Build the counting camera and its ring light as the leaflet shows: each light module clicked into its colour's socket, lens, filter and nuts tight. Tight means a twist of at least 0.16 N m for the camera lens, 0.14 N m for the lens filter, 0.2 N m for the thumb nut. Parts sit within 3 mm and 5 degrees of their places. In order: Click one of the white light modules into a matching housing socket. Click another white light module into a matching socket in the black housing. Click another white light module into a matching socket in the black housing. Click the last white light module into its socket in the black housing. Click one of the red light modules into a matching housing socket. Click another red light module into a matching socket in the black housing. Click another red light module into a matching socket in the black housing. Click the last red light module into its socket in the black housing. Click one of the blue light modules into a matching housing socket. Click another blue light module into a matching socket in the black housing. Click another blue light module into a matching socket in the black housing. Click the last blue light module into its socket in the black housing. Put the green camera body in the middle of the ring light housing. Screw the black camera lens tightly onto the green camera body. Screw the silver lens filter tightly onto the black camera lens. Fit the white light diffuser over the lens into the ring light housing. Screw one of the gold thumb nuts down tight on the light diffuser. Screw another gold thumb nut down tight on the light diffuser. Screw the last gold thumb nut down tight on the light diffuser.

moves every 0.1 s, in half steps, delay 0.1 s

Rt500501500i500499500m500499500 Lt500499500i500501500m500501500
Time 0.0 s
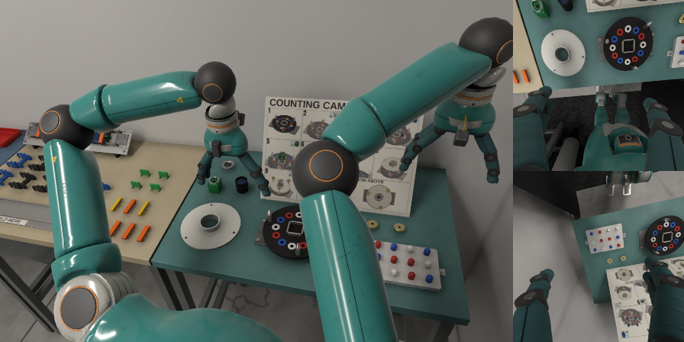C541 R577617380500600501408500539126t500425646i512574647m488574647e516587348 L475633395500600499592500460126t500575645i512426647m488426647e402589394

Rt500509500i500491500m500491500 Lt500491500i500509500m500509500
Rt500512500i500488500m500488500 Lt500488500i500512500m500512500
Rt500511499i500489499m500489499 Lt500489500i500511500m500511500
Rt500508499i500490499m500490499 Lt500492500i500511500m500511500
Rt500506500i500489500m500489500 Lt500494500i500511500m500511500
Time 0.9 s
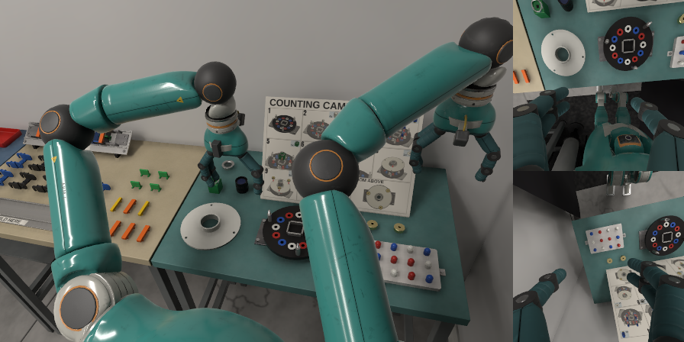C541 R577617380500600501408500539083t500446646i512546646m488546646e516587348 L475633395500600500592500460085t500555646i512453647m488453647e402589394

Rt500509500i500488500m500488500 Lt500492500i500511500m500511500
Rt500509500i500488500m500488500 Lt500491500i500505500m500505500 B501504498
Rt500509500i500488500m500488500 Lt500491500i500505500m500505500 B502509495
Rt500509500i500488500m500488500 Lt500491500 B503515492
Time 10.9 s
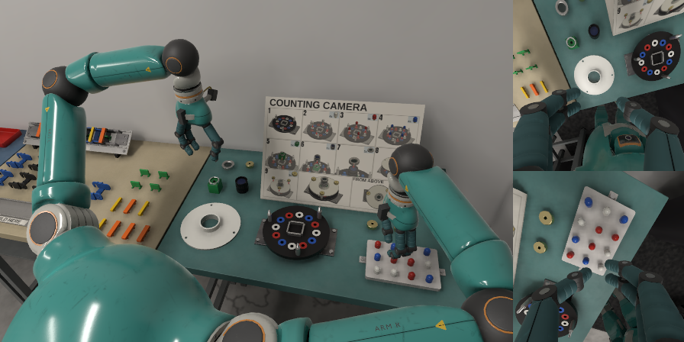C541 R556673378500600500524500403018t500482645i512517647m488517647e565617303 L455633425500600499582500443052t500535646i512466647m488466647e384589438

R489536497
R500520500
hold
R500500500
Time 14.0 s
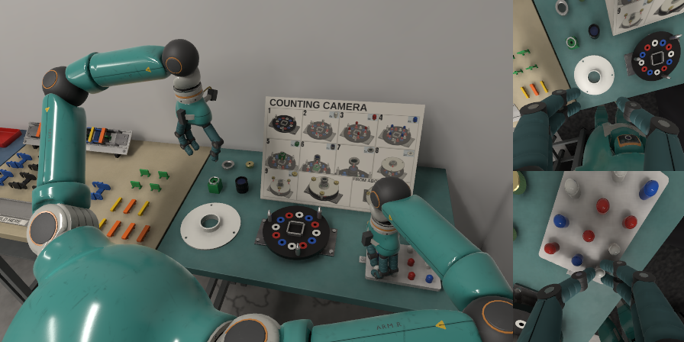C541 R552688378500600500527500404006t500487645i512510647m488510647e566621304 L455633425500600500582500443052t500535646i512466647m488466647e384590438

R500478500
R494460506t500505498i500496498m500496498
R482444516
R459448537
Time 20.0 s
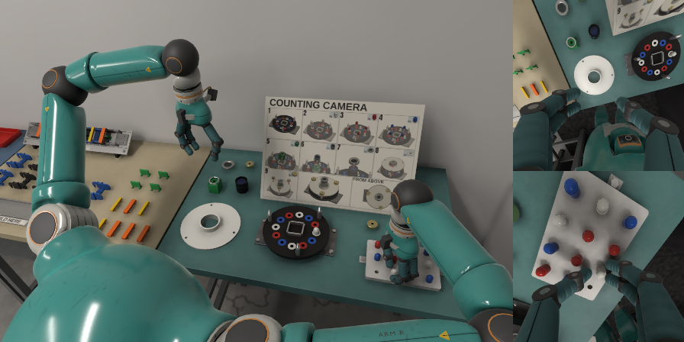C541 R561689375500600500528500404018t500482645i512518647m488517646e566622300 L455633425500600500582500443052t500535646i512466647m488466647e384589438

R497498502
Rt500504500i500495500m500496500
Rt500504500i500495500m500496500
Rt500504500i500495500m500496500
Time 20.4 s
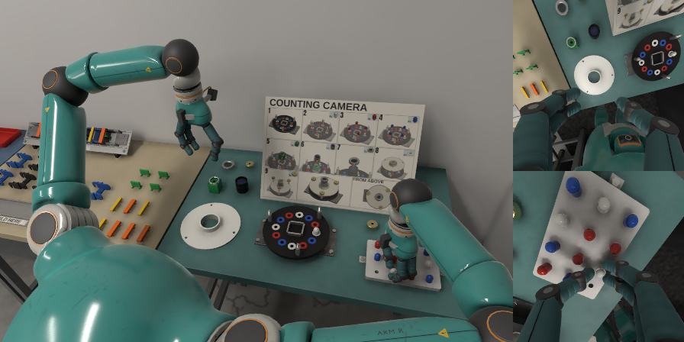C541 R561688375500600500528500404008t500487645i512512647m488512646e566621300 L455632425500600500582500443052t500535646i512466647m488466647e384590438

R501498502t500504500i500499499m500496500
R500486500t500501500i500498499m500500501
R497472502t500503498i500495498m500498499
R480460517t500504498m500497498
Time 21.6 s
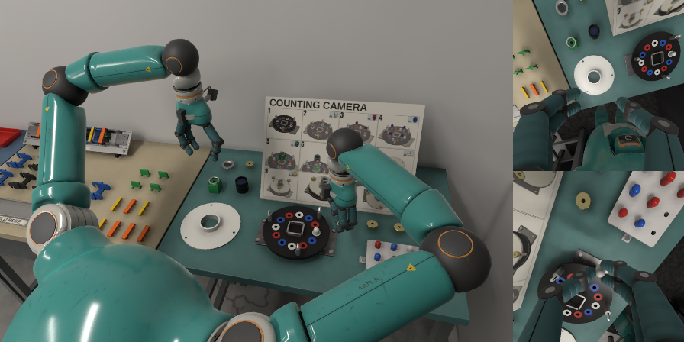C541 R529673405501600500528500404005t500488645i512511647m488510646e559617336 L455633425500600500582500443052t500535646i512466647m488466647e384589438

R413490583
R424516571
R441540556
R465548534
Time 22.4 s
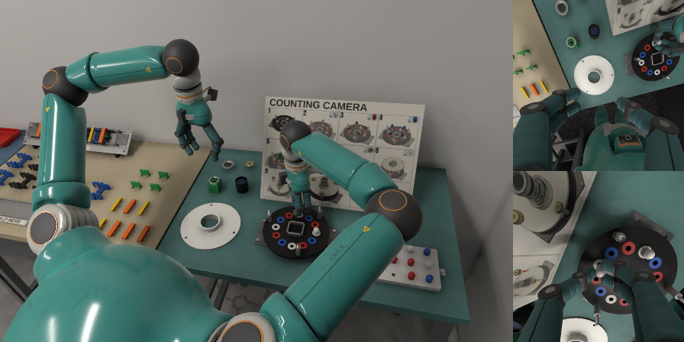C541 R510682422501600500528500404005t500488645i512511647m488510646e547622357 L455633425500600500582500443052t500535646i512466647m488466647e384589438

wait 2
R503502501t500506498i500494498m500496499
R501506502t500511496i500491497m500493498
R500510500t500514493i500488495m500490496
R500514500
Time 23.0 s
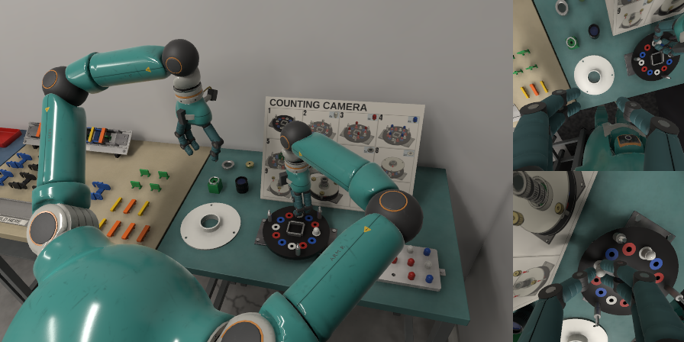C541 R510682422500600500528500404003t500489645i512511647m488509646e547623357 L455633425500600500582500443052t500535646i512466647m488466647e384589438

R502518499t500513494i500487495
R502522499t500514493i500486494m500489495
R501526497t500515493i500485494m500488495
R499528498t500516492i500484493m500488495
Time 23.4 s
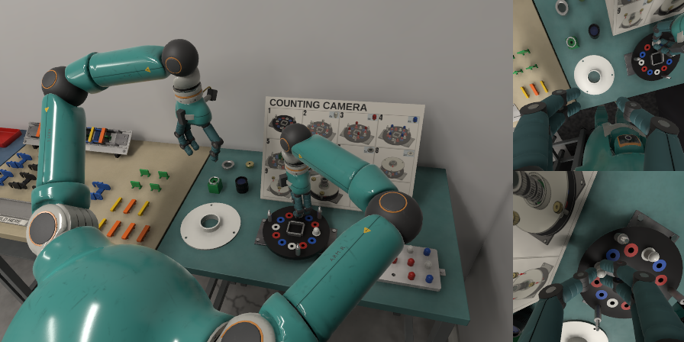C541 R510684422501600501528501404001t500491644i512510646m488509645e548624357 L455632425500600500582500443052t500535646i512466647m488466647e384589438

hold
R501518497
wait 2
R501512497t500513494i500488495m500491496
R501504497t500511495i500490496m500492497
R501500497t500509497i500491497m500494498
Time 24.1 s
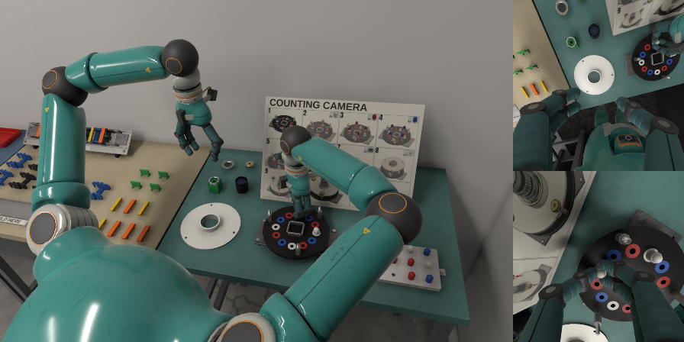C541 R510685422501600500528500404002t500490644i512510646m488508645e547624357 L455633425500600499582500443052t500535646i512466647m488466647e384590438

R501498497t500508497i500492497m500495498
R499498498t500507497i500492497m500495498
R500498500t500507497i500493497m500496498
Ri500493498m500496499
Rt500505498i500495498m500497499
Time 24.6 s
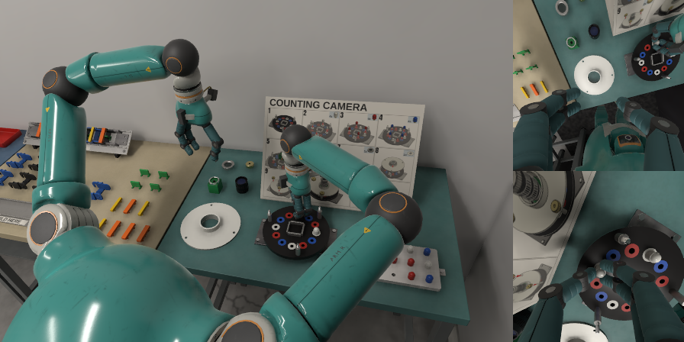C541 R510685422500600500528500404004t500489645i512511647m488509646e547624357 L455633425500600500582500443052t500535646i512466647m488466647e384589438

Rt500504498i500496498m500498499
Rt500501499i500498499m500499499
Rt500499500i500501500m500501500
Rt500498500i500502500m500502500
R500494500t500497500i500503500m500504500
R502480499t500496500i500504500m500505500e500482496
R505464497500502500500
R520444490500508500500i500503499m500503500
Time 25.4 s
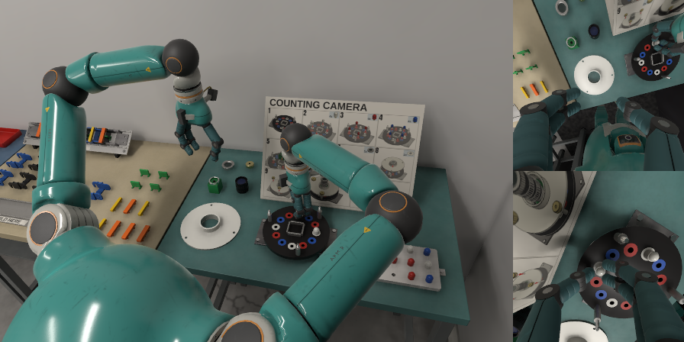C541 R511681422500600500528500404012t500484645i512514647m488514646e547621356 L455632425500600500582500443052t500535646i512466647m488466647e384589438

R539434480500514500500t500499500
R569452467500518500500t500499501m500502501
R592482455498522501500
R606506448498524501500
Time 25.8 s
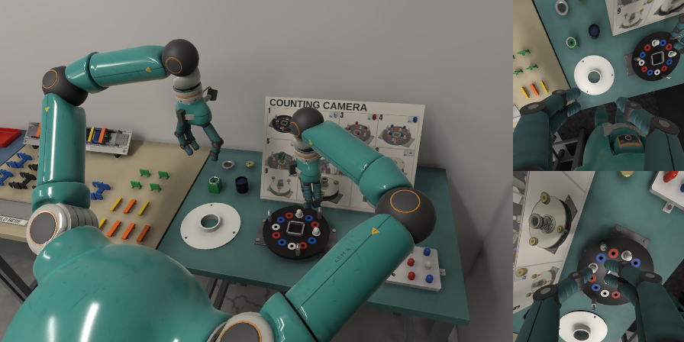C541 R522671417501600500517500401016t500483645i512516646m488516646e553617346 L455633425500600499582500443052t500535646i512466647m488466647e384589438

R608512447500522500500t500499500
R606516448500522500500
R605516449499524498500e526502432
R606516448499524498500
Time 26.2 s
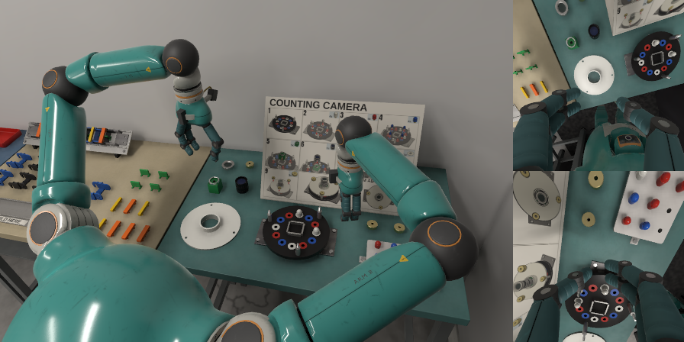C541 R545673406500600500499500400018t500482646i512517646m488517647e561618330 L455633425500600499582500443052t500535646i512466647m488466647e384589438

R605516449500522500500
R601526451500522500500
R594534453499522498500
R570540466499516498500
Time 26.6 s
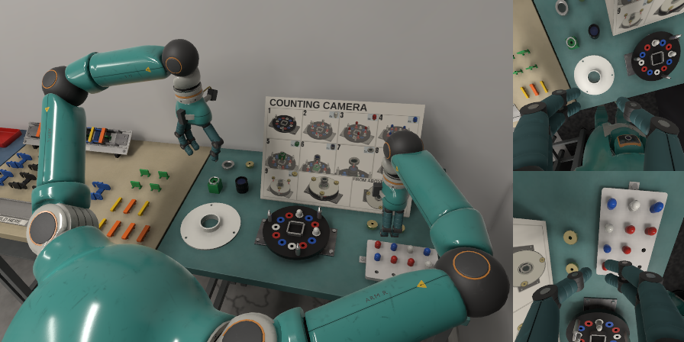C541 R567678395500600500482500402018t500482646i512517646m488517647e565621319 L455633425500600500582500443052t500535646i512466647m488466647e384589438

R545544477500510500500
R521542489
R511534495
R503520498
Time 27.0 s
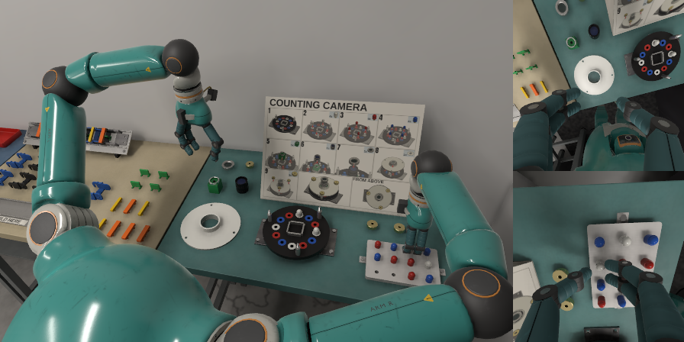C541 R576687391500600500476500403018t500482646i512517646m488517647e566624317 L455633425500600500582500443052t500535646i512466647m488466647e384589438

R500506500
hold
hold
R499500503t500505500i500496501m500494500
hold
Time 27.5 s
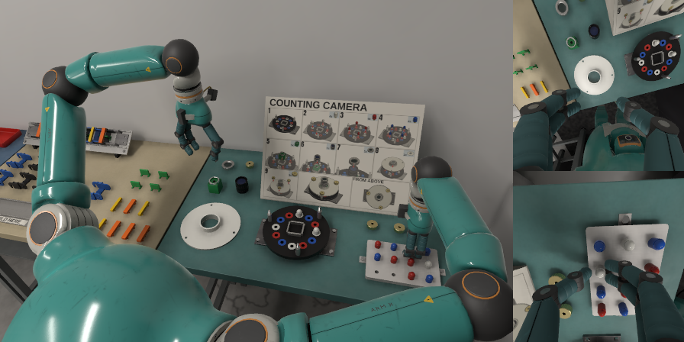C541 R576688391500600500476500403017t500482646i512517646m488517647e566625317 L455633425500600500582500443052t500535646i512466647m488466647e384589438

Rt500505500i500496500m500494500
R501498502t500505500i500494500m500494500
Rt500505500i500494500m500494500
R500498500t500502499i500499499m500498499
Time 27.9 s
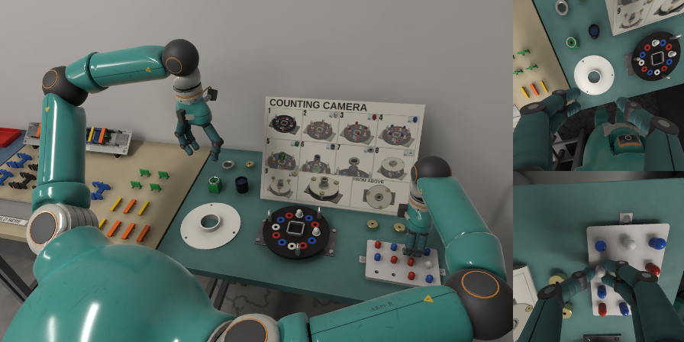C541 R576688391500600500476500403006t500487646i512512647m488510648e566625317 L455633425500600500582500443052t500535646i512466647m488466647e384589438

R498486501t500504498i500497498m500496498
R497468502t500507496i500495497m500494497
R486444504500502500500e495474503
R469430507t500507497i500494498e493466507
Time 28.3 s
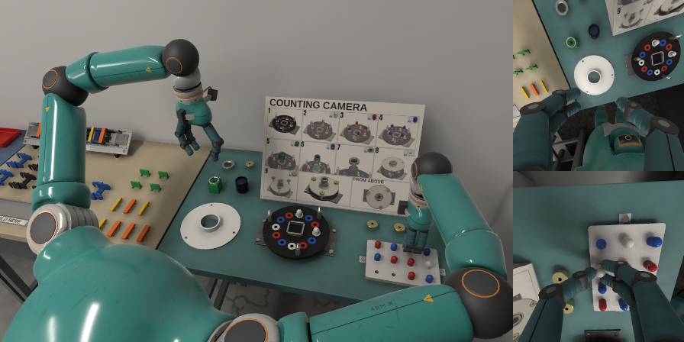C541 R575684392500600500476500403004t500489645i512511647m488509647e565622317 L455633425500600500582500443052t500535646i512466647m488466647e384590438

R432442519500504500500t500506498
R398466529500504500500
R379486533500504500500
R376496535500504500500
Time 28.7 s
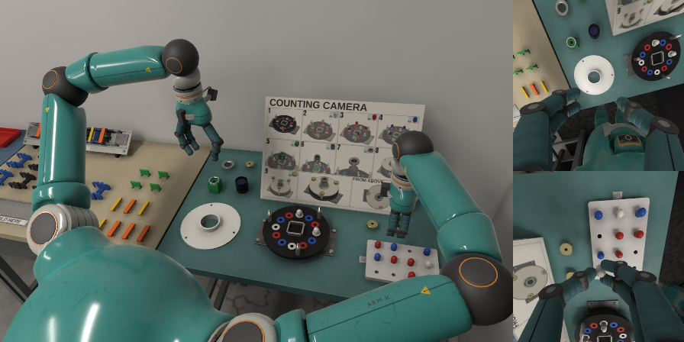C541 R559673396501600500474501404004t500489645i512511647m488509647e563618322 L455632425500600500582500443052t500535646i512466647m488466647e384590438

R377502534500506500500
R376500535e479488560
R375500533499504503500e473486566
R375500533499506503500
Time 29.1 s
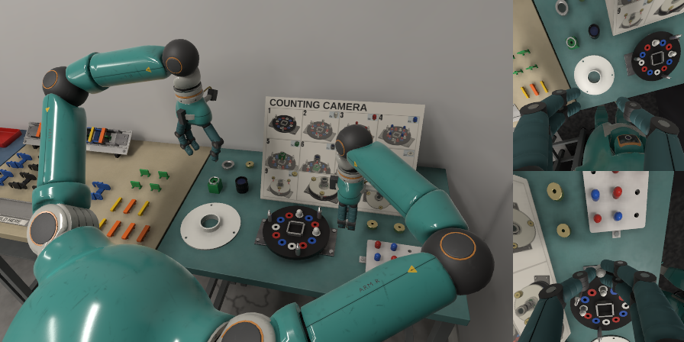C541 R532673403501600500470501404004t500489645i512511647m488509647e559616335 L455633425500600500582500443052t500535646i512466647m488466647e384590438

R377502534
R377506534500504500500
R387518530500504500500
R405530526501504502500
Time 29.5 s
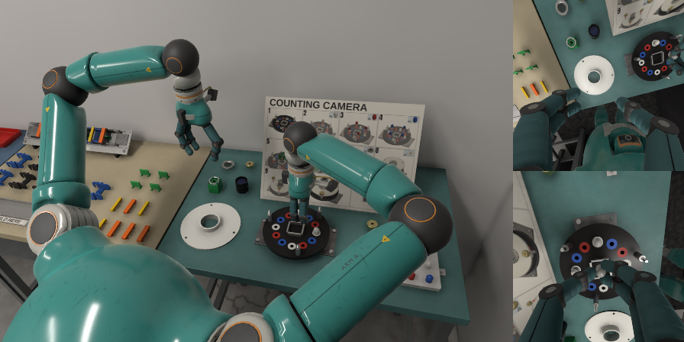C541 R505674410501600500467500406004t500489645i512511647m488509647e549615352 L455633425500600500582500443052t500535646i512466647m488466647e384589438

R441538515e472508539
R474536507e487512520
R492522503e497508507
Re501508502
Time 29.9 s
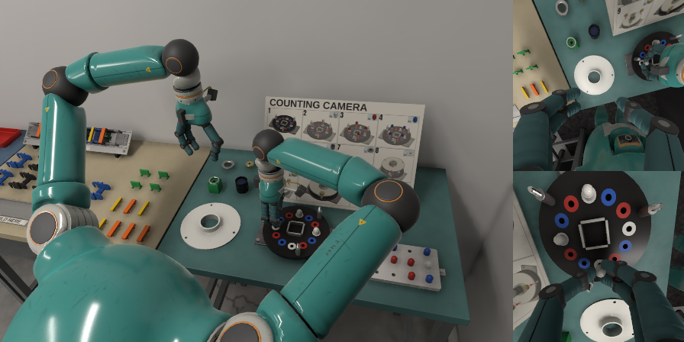C541 R494681412501600500465500406004t500489645i512511647m488509647e545618358 L455633425500600499582500443052t500535646i512466647m488466647e384590438

hold
hold
R500502500t500508497i500493497m500493497
R501506502t500514494i500489496m500488495
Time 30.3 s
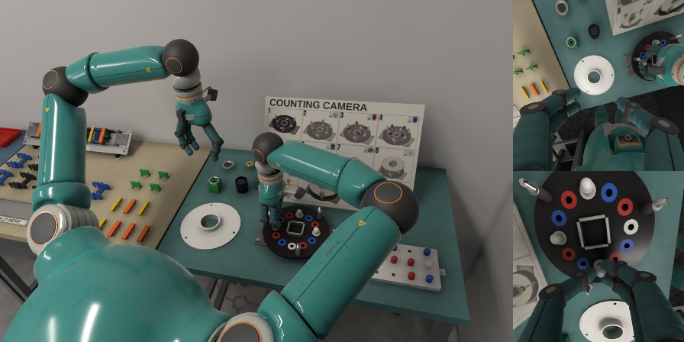C541 R494682412500600500466500406004t500489645i512511647m488509647e545618358 L455633425500600500582500443052t500535646i512466647m488466647e384590438

R501512502t500518491i500485493m500485493
R500514500
R499518498i500483493m500489495
R499522498
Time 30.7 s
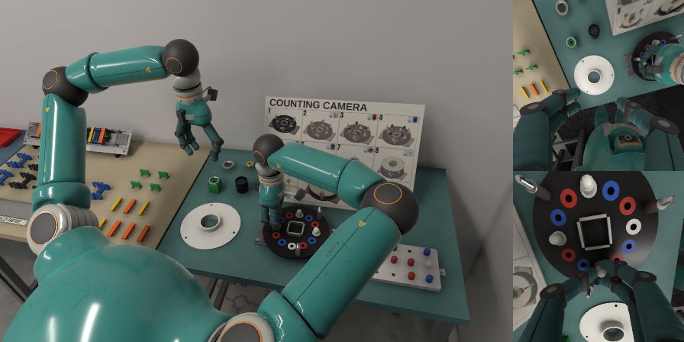C541 R494683413500600500465500406000t500491644i512511646m488505645e545619358 L455633425500600500582500443052t500535646i512466647m488466647e384590438

R501526497
R501526497
R500522500
Rt500517492i500485494m500489495
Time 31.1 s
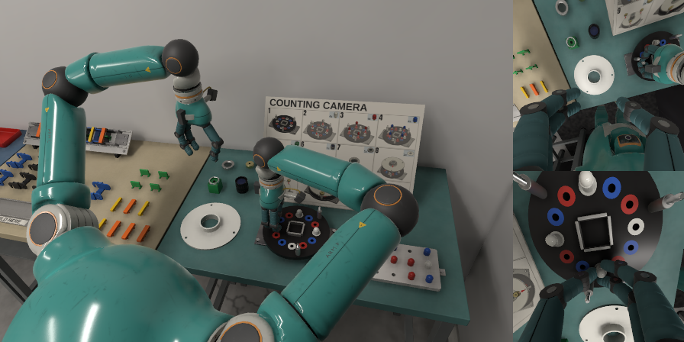C541 R494685413500600501466501406000t500491644i512511646m488504645e546620358 L455633425500600500582500443052t500535646i512466647m488466647e384590438

hold
hold
R501512497t500514494i500488496m500492497
R501504497t500511495i500490496m500494497
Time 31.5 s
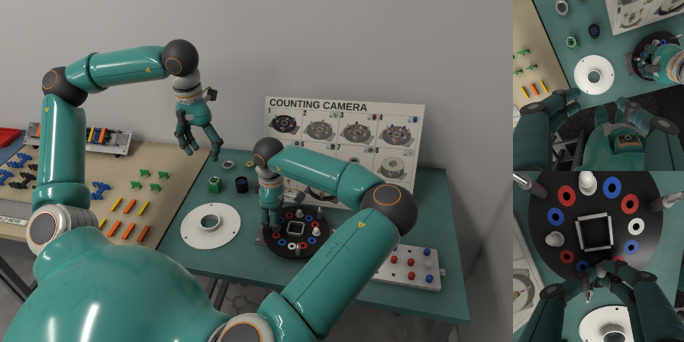C541 R494685413500600500466500406000t500491644i512511646m488504645e545620358 L455633425500600500582500443052t500535646i512466647m488466647e384590438

R501500497t500510496i500491497m500495498
R499498498t500509496i500492497m500496498
R499498498t500508497i500492498
Rt500507497i500493498m500497499
hold
Rt500507497
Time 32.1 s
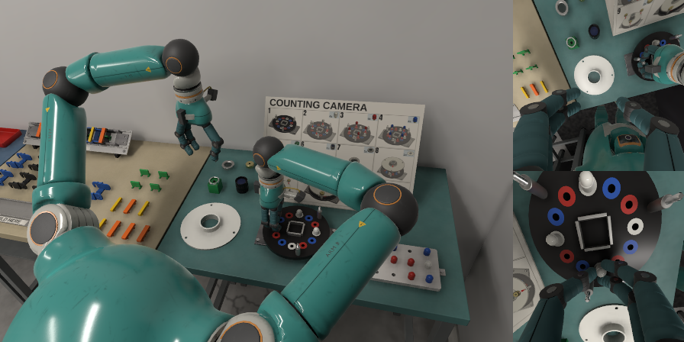C541 R494685413500600500466500406002t500489645i512512647m488505646e545620358 L455633425500600500582500443052t500535646i512466647m488466647e384590438

Rt500505498i500495498m500498499
Rt500502499i500498499m500499499
Rt500499500i500501500m500501500
R502498499t500498500i500502500m500503500
R502494499t500497500i500504500m500504500
R502480499t500496500i500505500m500506500
R510464496500498500500t500495500i500505500m500511501
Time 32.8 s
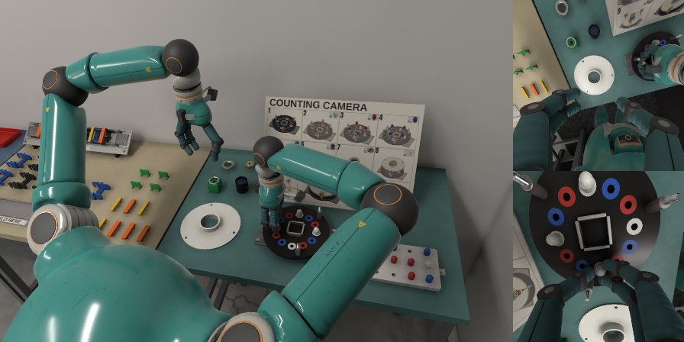C541 R494683412500600500466500406009t500486645i512516647m488509646e546619358 L455633425500600499582500443052t500535646i512466647m488466647e384590438

R538458486500488500500i500502500m500510501
R570462473500476500500m500506501
R596478461500466500500m500502500e547492428
R610492457500460500500i500499500e551502416
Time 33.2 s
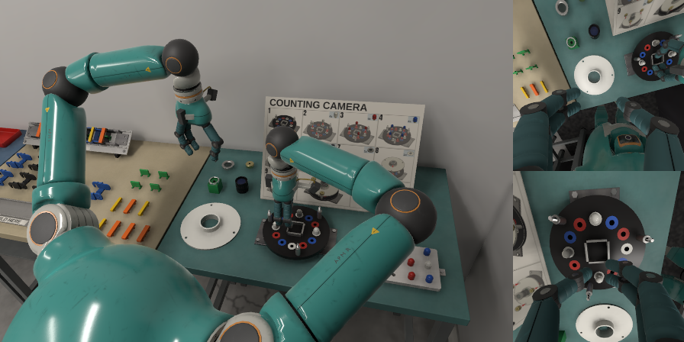C541 R508675408500600500481500402018t500482645i512518647m488517647e553616347 L455633425500600499582500443052t500535646i512466647m488466647e384590438

R615500454499458498500e546506415
R616500456499458498500
R615500454499458498500
R615500454500458500500
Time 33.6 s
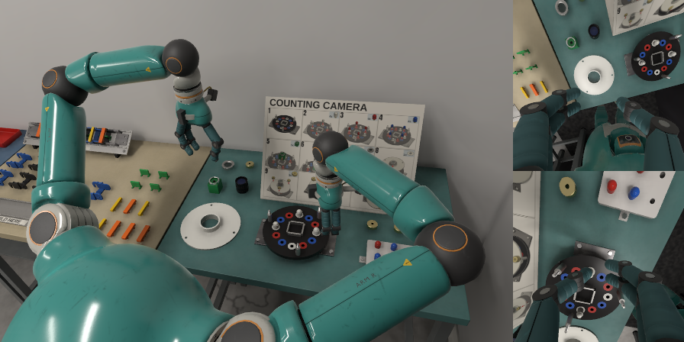C541 R533675398500600500512500401018t500482645i512517647m488517646e562618329 L455633425500600499582500443052t500535646i512466647m488466647e384589438

R615500454500458500500
R615500454499458498500
R615500454499458498500
R616502456499456498500e505502452
